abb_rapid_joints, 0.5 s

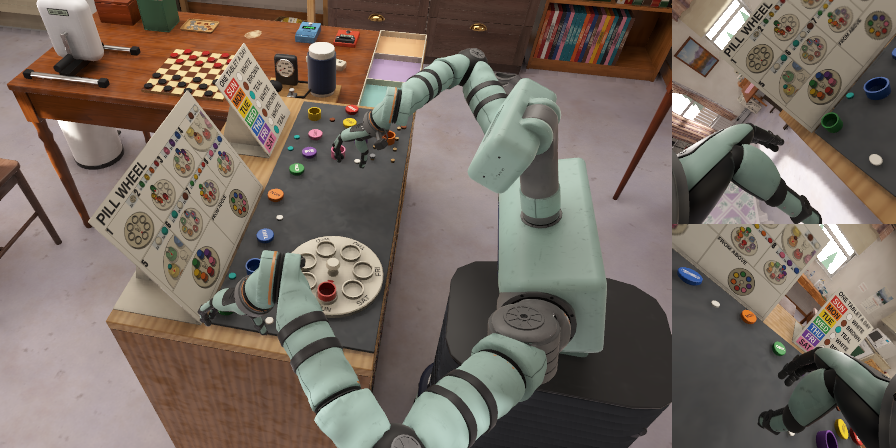R joints 87 92 -52 133 102 -101 110, 503 -267 84, 1 0 -100, 97 -23 0, 45, tips 13 10 105, 18 68 106, 4 68 105. L joints 96 83 -58 108 102 -89 75, 599 261 116, 0 0 -100, -100 5 0, 81, tips 13 10 103, 18 -89 104, 3 -89 105. Torso joints 115. Camera 325 713 881, 15 -68 -72, -98 -22 1
T_ROB_R: MoveAbsJ [87.5,92.0,-52.1,133.0,101.5,-101.5,110.4], vmax, fine, tool0;
T_ROB_R: g_MoveTo 45.4;
T_ROB_R: Set_thumb [12.6,10.2,104.7];
T_ROB_R: Set_index [18.1,68.3,105.6];
T_ROB_R: Set_middle [3.8,68.2,105.4];
T_ROB_L: MoveAbsJ [95.9,82.5,-58.1,108.3,101.9,-88.6,75.1], vmax, fine, tool0;
T_ROB_L: g_MoveTo 80.6;
T_ROB_L: Set_thumb [12.8,10.3,103.3];
T_ROB_L: Set_index [17.8,-89.0,104.3];
T_ROB_L: Set_middle [3.4,-89.5,105.3];
Set_torso [114.5];

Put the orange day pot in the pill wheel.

T_ROB_R: MoveAbsJ [81.1,110.3,-52.9,132.8,101.7,-96.3,114.8], vmax, fine, tool0;
T_ROB_R: Set_thumb [12.7,10.0,104.7];
T_ROB_R: Set_index [18.1,68.4,105.6];
T_ROB_R: Set_middle [3.8,68.9,105.4];
T_ROB_L: MoveAbsJ [95.9,82.4,-58.1,108.3,101.9,-88.7,75.1], vmax, fine, tool0;
